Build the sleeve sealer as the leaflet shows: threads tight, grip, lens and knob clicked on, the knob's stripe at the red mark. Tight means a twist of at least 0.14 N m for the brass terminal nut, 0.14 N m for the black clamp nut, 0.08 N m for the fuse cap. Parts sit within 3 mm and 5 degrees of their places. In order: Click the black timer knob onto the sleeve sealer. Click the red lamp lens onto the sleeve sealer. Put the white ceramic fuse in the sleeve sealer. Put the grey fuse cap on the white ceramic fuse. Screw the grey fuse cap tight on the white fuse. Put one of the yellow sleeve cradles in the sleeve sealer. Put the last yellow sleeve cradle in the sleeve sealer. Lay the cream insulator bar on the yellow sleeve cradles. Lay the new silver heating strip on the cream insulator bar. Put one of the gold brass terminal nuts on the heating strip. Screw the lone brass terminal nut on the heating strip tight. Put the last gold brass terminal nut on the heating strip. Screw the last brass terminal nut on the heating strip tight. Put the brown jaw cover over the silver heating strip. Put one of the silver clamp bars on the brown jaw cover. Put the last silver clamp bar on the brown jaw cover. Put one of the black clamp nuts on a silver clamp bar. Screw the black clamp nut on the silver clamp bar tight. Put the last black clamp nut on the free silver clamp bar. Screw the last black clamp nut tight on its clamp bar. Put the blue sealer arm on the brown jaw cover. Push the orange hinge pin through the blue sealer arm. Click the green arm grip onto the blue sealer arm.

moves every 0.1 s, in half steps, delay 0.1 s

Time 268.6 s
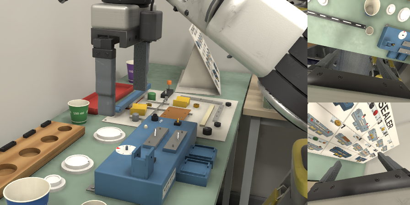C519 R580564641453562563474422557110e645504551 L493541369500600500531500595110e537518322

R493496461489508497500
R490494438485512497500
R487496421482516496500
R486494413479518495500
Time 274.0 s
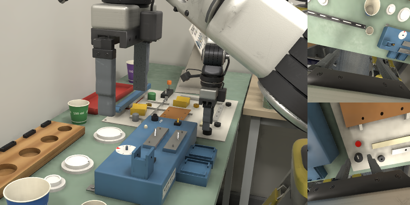C519 R546605503500600500530500595050e562502555 L493541369500600500531500595110e537518322

R500514500
R500508500500502500500
hold
hold
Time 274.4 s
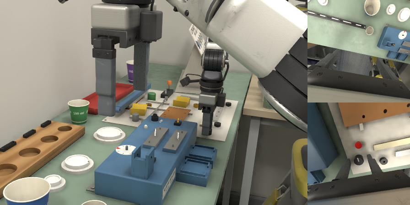C519 R546609503500600500531500595050e560505555 L493541369500600500531500595110e537518322

hold
R500500500500500500460
R500500500500500500460
R500500500500500500460
R500500500500500500490
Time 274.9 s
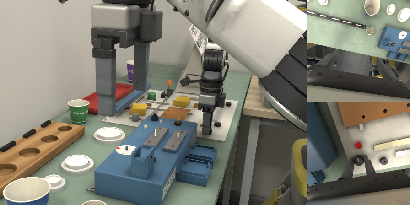C519 R546609503500600500531500595027e560505555 L493541369500600500531500595110e537518322

R500500500500500500490
R500500500500500500490
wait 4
R499478498
R495452496
R494430494
